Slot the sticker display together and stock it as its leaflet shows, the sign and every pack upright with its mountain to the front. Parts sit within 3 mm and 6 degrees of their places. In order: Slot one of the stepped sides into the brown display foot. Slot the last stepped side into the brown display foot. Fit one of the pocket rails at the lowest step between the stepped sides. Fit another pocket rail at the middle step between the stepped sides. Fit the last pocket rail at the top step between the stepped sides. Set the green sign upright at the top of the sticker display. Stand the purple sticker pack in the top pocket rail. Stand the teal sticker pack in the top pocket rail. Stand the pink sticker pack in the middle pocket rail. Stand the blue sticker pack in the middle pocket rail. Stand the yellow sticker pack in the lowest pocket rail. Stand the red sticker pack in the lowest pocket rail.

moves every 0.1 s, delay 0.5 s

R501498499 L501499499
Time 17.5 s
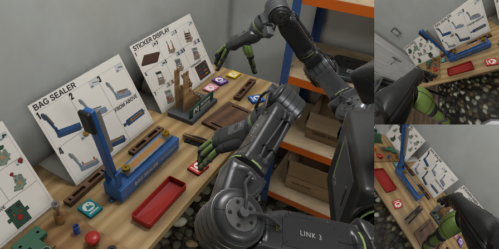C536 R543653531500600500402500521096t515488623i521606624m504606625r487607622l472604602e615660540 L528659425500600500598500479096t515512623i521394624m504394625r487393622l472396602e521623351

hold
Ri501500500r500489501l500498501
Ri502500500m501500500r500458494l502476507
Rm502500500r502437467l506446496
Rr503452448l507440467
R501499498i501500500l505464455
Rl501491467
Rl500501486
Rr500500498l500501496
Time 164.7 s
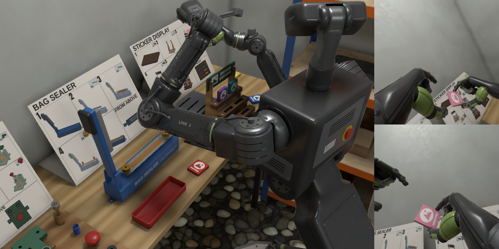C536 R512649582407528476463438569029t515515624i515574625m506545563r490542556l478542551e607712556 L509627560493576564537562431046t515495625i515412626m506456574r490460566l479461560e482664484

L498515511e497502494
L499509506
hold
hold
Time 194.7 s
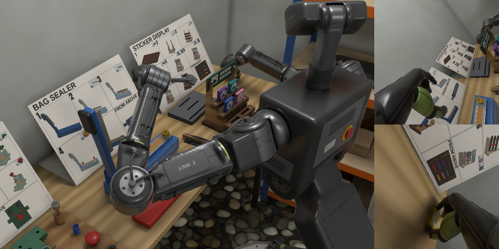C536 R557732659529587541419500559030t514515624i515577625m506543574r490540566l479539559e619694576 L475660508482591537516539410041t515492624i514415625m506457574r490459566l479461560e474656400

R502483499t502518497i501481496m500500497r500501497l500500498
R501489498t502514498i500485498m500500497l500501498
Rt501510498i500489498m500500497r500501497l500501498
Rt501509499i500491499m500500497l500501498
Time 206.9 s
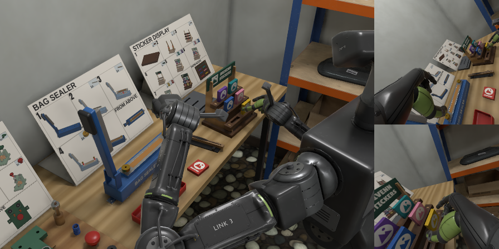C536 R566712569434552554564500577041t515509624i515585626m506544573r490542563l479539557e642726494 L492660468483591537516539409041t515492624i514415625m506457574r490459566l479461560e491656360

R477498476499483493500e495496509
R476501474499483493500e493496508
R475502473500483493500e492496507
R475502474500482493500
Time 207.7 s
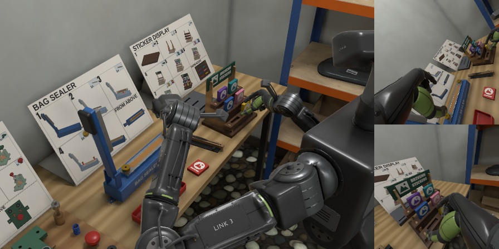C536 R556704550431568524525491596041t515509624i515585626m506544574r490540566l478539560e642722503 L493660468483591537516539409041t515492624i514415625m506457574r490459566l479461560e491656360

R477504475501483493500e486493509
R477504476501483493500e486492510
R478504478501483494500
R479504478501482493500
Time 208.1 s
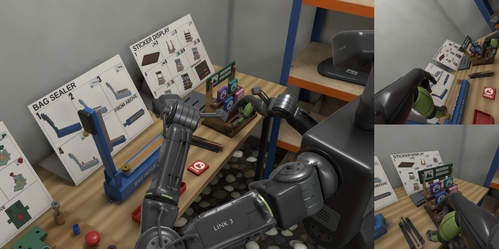C536 R545706537435576506497490599041t515509624i515585626m506544574r490540566l478539560e637721505 L493660468483591537516539409041t515492624i514415625m506457574r490459566l479461560e491656360

R480505477502483493500
R480505477502483493500e483487512
R481507478502483492500e484482518
R483508480502484492500e485480519
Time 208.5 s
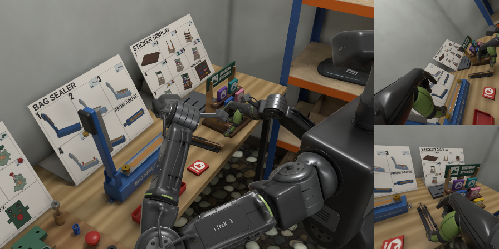C536 R534708525444582491471490595041t515509624i515585626m506544574r490540566l478539560e630718509 L492660468483591537516539409041t515492624i514415625m506457574r490459566l479461560e491656360

R485509482502484492500e485480517
R487511484502485492500e485485510
R492516489501491495500e492495501
R496519493500496498500
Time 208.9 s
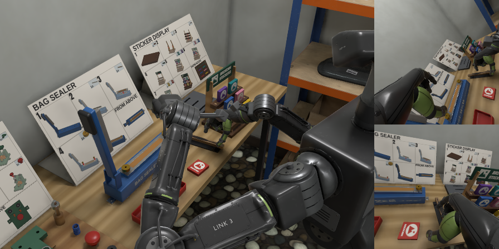C536 R525711515457588480446492584041t515509624i515585626m506544574r490540566l478539560e623713512 L492660468483591537516539409041t515492624i514415625m506457574r490459566l479461560e491656360

R500514497
hold
R501499501500500500500
hold
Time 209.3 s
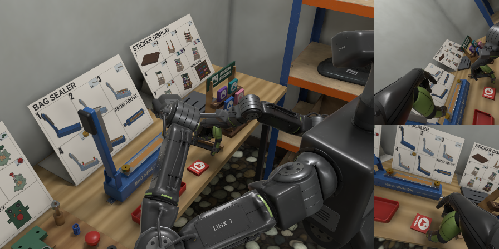C536 R518716507475593475427498568041t515509624i515585626m506544574r490540566l478539560e616706519 L492660468483591537516539409041t515492624i514415625m506457574r490459566l479461560e491656360

hold
hold
R501509499t500497500i500502500
R500520498
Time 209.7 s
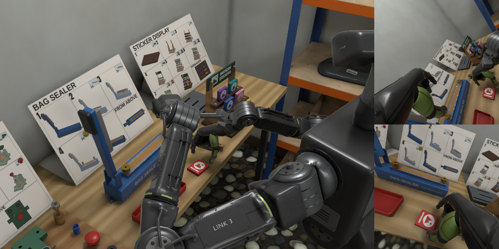C536 R517722505477594474424500565041t515509624i515585626m506544574r490540566l478539560e616707518 L493660468483591537516539409041t515492624i514415625m506457574r490459566l479461560e491656360

R500523498
R499519499500500501500
R500511499
hold
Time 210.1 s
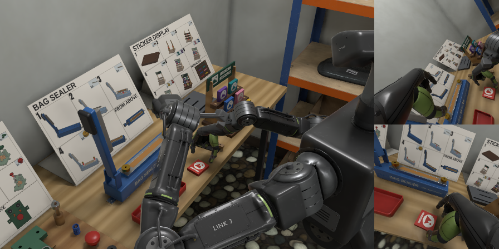C536 R517722505478594474424500565041t515509624i515585626m506544574r490540566l478539560e616706518 L492660468483591537516539409041t515492624i514415625m506457574r490459566l479461560e491656360

hold
Rt500512500i500490500
hold
Ri500490500
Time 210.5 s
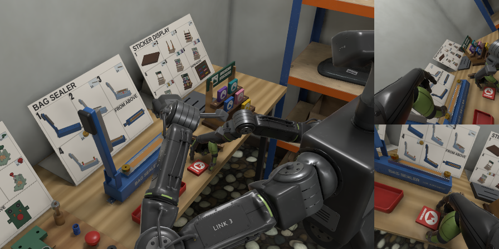C536 R516731504477594474424500565044t515506624i515587626m506544574r490540566l478539560e618709515 L492660468483591537516539409041t515492624i514415625m506457574r490459566l479461560e491656360

Rt500507499i501493499
Rt501523496i502478495m500500498r500500497l501500498
Rt502537489i504465488m500500497
Rt503538488i505465488m500500497r500500497l501501497
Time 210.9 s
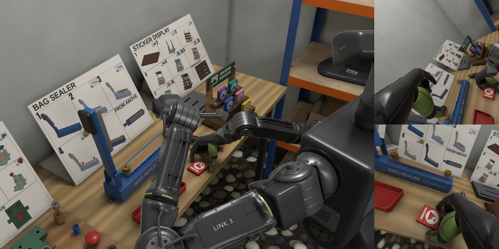C536 R516731504477594474424500565038t515510625i515582626m506544574r490540566l478539560e618710515 L493660468483591537516539409041t515492624i514415625m506457574r490459566l479461560e491656360

Rt502536490i505468490m500500497r500500497
Rt502531492i503471492m500500497r500500497l500500498
Rt502526494i500475494m500500497r500500497l500500498
R501496500t501521496i503481496m500500497r500500497l500500498
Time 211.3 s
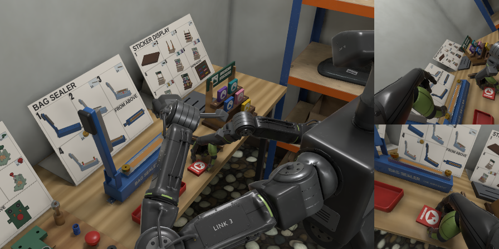C536 R516731504477594474424500565028t516516624i515575625m506544573r490540565l479539558e618710515 L492660468483591537516539409041t515492624i514415625m506457574r490459566l479461560e491656360

R501489500t500516497i501485497m500500497l500501498
R501483500t500512498i501489498m500500497r500501497l500501498
R501483500t500510499i501490499m500500497l500501498
R501488500t500512499i501489499m500501498l500501498
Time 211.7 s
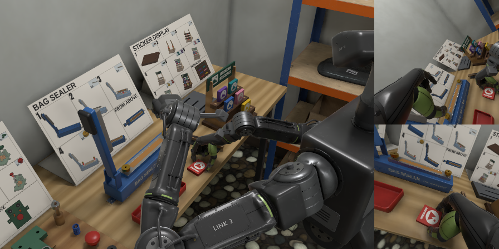C536 R516731504477594474424500565028t516517624i515576625m507544569r490540561l479540555e618710515 L492660468483591537516539409041t515492624i514415625m506457574r490459566l479461560e491656360

Rt501517497i502484497r499501499
Ri502483497
Rr499502499
Ri501484497m500500499
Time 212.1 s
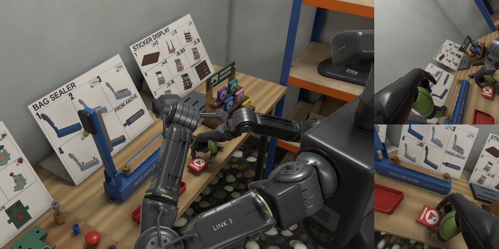C536 R516727504477594474424500565028t515517624i515577625m507544565r491541558l479541553e617709516 L492660468483591537516539409041t515492624i514415625m506457574r490459566l479461560e491656360

hold
hold
R506490504505498501500
R510482509510495501500
R512481513513493502500t502515497i502485497
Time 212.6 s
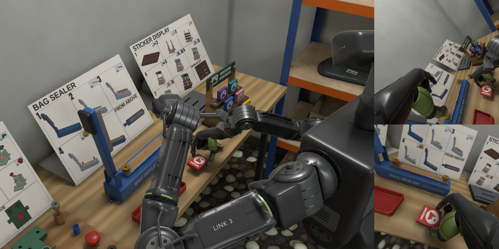C536 R516725504477594474424500565029t515517624i515576625m506545563r490542556l478542551e617708516 L492660468483591537516539409041t515492624i514415625m506457574r490459566l479461560e491656360

R512483513514491502500
R513484514515490502500
R514485514516490503500t501518497i502483497
R514487515516490503500t501519497i502482497e520489517
